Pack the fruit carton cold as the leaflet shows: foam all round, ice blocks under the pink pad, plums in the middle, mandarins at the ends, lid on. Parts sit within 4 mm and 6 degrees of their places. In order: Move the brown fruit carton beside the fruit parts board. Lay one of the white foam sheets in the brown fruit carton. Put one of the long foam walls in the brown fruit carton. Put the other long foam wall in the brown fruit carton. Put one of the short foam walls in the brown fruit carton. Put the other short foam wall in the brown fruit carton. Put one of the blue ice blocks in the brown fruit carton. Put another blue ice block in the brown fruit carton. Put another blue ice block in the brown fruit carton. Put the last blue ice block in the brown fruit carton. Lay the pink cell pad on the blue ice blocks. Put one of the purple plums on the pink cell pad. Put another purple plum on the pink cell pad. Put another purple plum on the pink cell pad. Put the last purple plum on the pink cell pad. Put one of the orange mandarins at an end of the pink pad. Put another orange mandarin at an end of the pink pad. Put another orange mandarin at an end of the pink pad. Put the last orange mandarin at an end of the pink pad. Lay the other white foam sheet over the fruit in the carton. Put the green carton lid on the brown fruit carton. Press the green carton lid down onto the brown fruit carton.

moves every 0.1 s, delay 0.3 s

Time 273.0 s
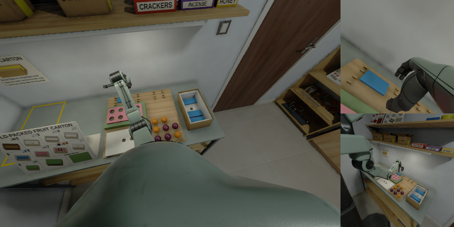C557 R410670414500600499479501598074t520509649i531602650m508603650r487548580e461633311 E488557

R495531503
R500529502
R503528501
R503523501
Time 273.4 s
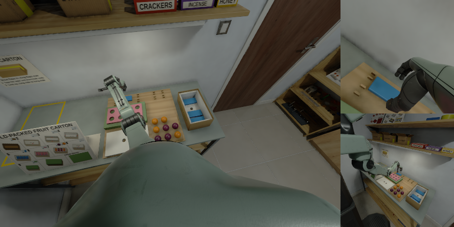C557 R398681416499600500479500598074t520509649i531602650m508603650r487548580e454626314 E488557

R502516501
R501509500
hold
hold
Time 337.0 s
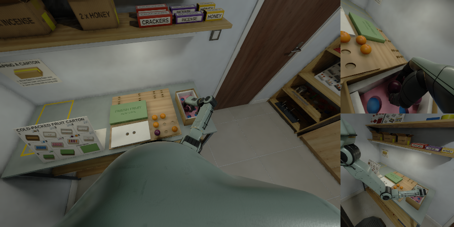C557 R537702394491599509432487572025t519525649i520585650m508554576r487552567e524649294 E488557

hold
Rt501505499i501496499
Rt499500500i500499500
Rt500499500i500501500
Rt500499500
Rt500499500i500501500
Rt500499500i500501500
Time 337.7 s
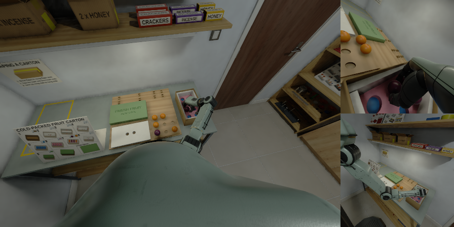C557 R537702394491599509432487572027t519524649i520586650m508554576r487552567e524649294 E488557

Rt500495500i500505500m500500501r500500501
Rt500493500i500508500m500499506r500498505
Rt500495500m500498509r500498506
Rm500498509r500499506
Rm500500507r500499506
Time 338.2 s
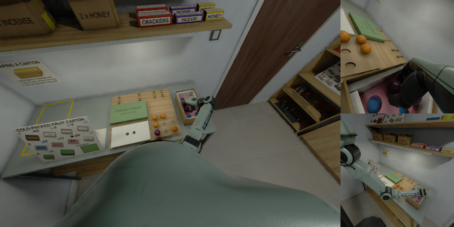C557 R537702394491599509432487572030t519522649i519588650m508554576r487552567e524649294 E488557

Rm500501505r500499506
Rr500498505
hold
hold
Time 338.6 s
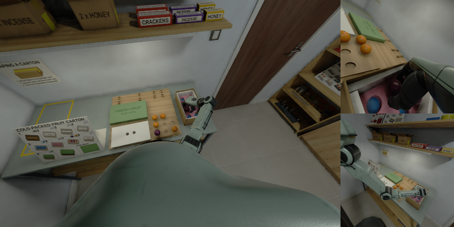C557 R537702394491599509432487572037t519517649i519595650m508552586r487550575e524649294 E488557

R500495500
R500488500
R501480501
R501473501
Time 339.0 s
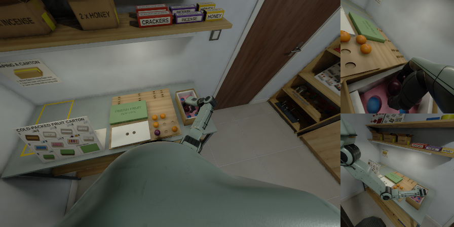C557 R537702394491599509432487572038t519517649i519595650m508553589r487548580e524649294 E488557

R499466499
R496463496500502500500
R486473489500508500500
R476486481500513501500
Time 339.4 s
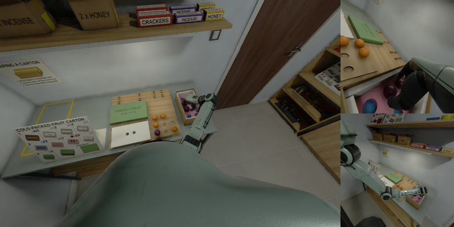C557 R537694394491599509432487572038t519517649i519595650m508553589r487548580e524649294 E488557

R469495476499515501500
R467500475499516500500
R467503474500518500500
R467504473500518501500
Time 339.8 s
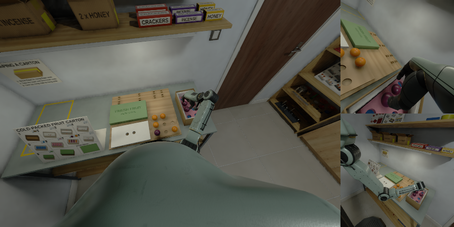C557 R532682389492599511441487579038t519517649i519595650m508553589r487548580e519653288 E488557

R467503472500517501500
R467501472500517500500
R467501472500517500500
R467503473500517500500
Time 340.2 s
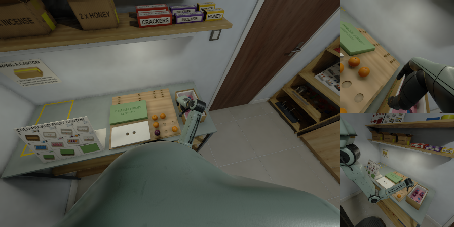C557 R518682378494599512464487592038t519517649i519595650m508553589r487548580e506662270 E488557

R467504474500517500500
R468503475500517500500
R470503476500516501500
R471503476500515501500
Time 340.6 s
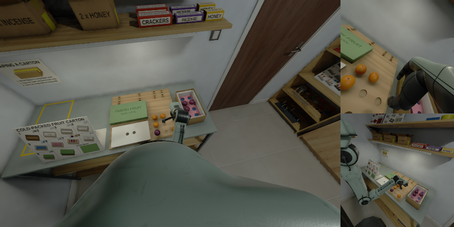C557 R503683366498599513490487599038t519517649i519595650m508553589r487548580e497665250 E488557

R472502477499515500500
R473502478499515500500
R474502479500515501500
R475510479500514501500
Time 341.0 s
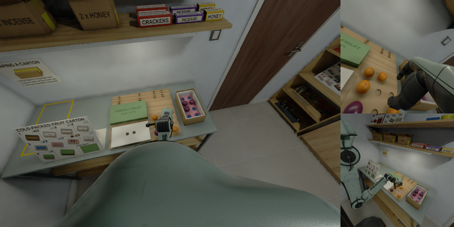C557 R490684355501599514515486598038t519517649i519595650m508553589r487548580e498665237 E488557

R477520481499512500500
R486528488498508500500
R495532496
R499531500
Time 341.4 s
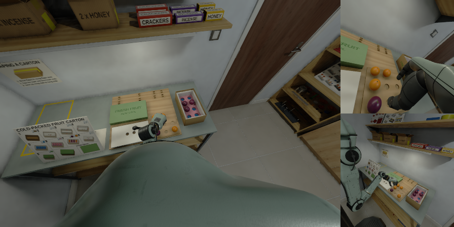C557 R478686345504599514537485592038t519517649i519595650m508553589r487548580e502665234 E488557

R499527501500500501500
R499522501
R500518500
R500515499
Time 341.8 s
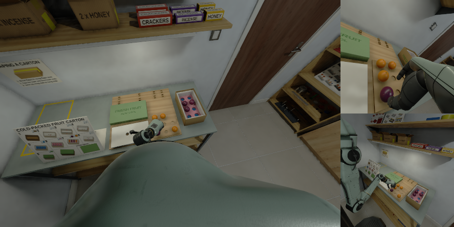C557 R475699342505599512543487589038t519517649i519595650m508553589r487548580e504665233 E488557

R500512499
R500507500
hold
hold
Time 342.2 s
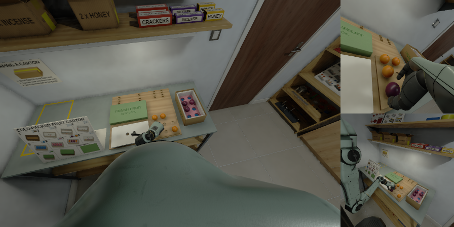C557 R474707342505599513543487589038t519517649i519595650m508553589r487548580e505664232 E488557

hold
hold
R500500498
hold
R499500499
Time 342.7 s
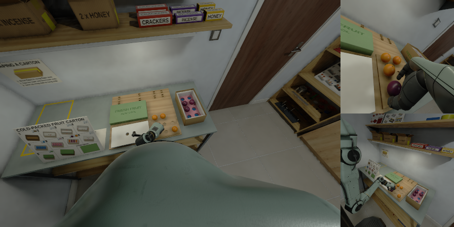C557 R474709342505599513543487589038t519517649i519595650m508553589r487548580e505664231 E488557

hold
hold
hold
Rt500504500i500497500
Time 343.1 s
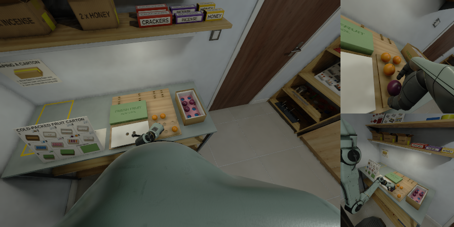C557 R474709341505599513543487589038t519517649i519595650m508553589r487548580e505664231 E488557

Rt500507500i500493500
Rt500510500i500490500
Rt500511500i500489500
Rt500500499i500499500
Rt501503499i501496499m500500498r500501498
Rt501507498i501493498m500500496r500500496
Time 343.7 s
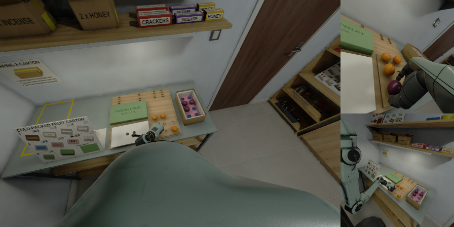C557 R474709341505599513543487589029t519522649i520589650m508553589r487548580e505664231 E488557

Rt501509499
Rt500511499i501491499m500500496r500500496
Ri501491499m500500496r500500497
Ri501490499m500500496r500500497
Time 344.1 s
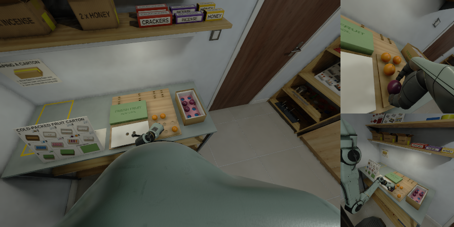C557 R474709341505599513543487589027t520523648i520587650m508553587r487549578e505664231 E488557

Ri501489498m500500496r500501497
Rt501510498m500500496r500501497
R500497499
R500492499m500500497r500501497
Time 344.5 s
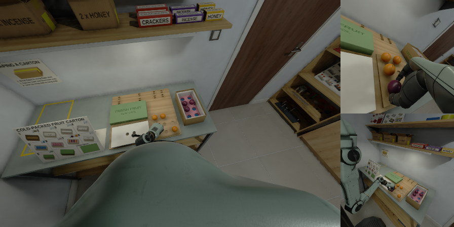C557 R474709341505599513543487589025t519525649i520586650m508553582r487548573e505664231 E488557

R500486500
R500480500m500501498
R500472500r500502498
R501465501
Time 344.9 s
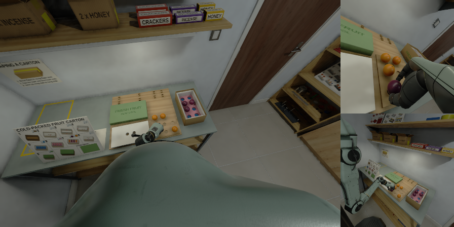C557 R474708341505599513543487589025t519525648i520586650m508553578r487550570e505664231 E488557

R504460503
R508457505
R517464512
R528478522500499500500
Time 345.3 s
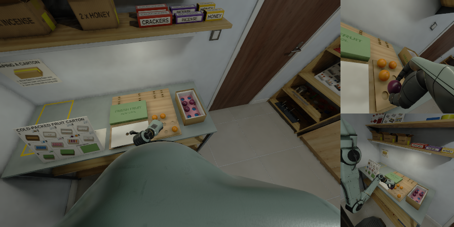C557 R474696341504599513543487589025t519525648i520586650m508554576r487552567e504665233 E488557

R535490528500498500500
R538496529500498499500
R540498528
R541498528501499499500
